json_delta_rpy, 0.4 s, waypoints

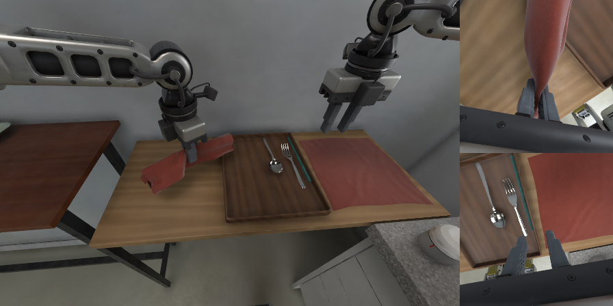R 418 -274 163, 1 -1 -100, -1 -100 1, 30. L 424 64 92, 0 1 -100, -85 -53 -1, 8. Base. Head -5 45. Camera 121 -7 395, 70 -6 -71, -9 -100 0

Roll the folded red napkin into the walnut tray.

{"right": {"position": {"x": -0.1, "y": 0.0, "z": 0.0}}, "left": {"position": {"x": 2.5, "y": -25.9, "z": 2.6}, "rotation": {"roll": 0.0, "pitch": 0.0, "yaw": 11.3}, "grip": 0.05}, "base": {"forward": -0.1, "left": 0.1, "turn_left": 0.0}}
